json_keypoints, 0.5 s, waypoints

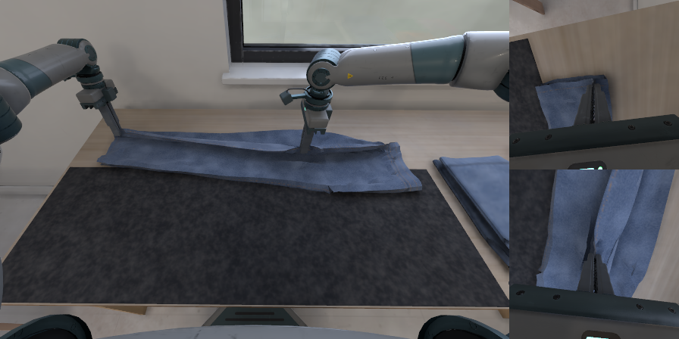R 611 -158 62, 0 0 -100, 100 0 0, 3. L 718 502 36, -17 0 -99, 99 0 -17, 3. Base. Head 0 52. Camera 132 1 558, 62 0 -79, 0 -100 0
{"right": {"points": [610.8, -158.3, 181.6, 599.8, -158.0, 61.5, 622.6, -158.0, 61.6]}, "left": {"points": [738.4, 502.4, 154.6, 729.3, 502.0, 34.4, 706.4, 502.0, 38.4]}, "base": [0.0, 0.0, 0.000], "head": [0.002, 0.900]}

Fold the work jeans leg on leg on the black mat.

{"right": {"points": [622.9, -158.1, 193.6, 613.0, -158.0, 73.5, 633.5, -158.0, 73.6]}, "left": {"points": [738.4, 501.6, 155.0, 730.3, 501.6, 34.6, 705.5, 501.5, 38.9]}, "base": [-0.3, 0.0, 0.000]}
